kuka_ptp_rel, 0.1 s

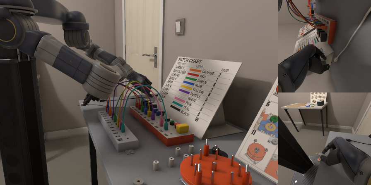R joints -5 61 -93 84 111 -68 -26, 143 127 39, -55 -29 -78, -47 89 0, 0, tips 15 35 124, 16 56 125, 6 45 64, -10 42 56, -22 42 51. L joints 92 72 -121 123 21 -23 -19, 445 249 61, 69 28 -67, -37 93 0, 9, tips 15 -29 125, 15 -63 125, 6 -43 74, -10 -40 66, -22 -39 59. Torso joints 516. Base. Camera 554 -814 316, -15 96 -22, 99 15 0

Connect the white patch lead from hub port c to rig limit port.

R: GRIP(0.0)
L: PTP_REL {A1 1.69, A2 -3.03, A3 -1.78, A4 -1.44, A5 -3.55, A6 1.74, A7 -1.57}
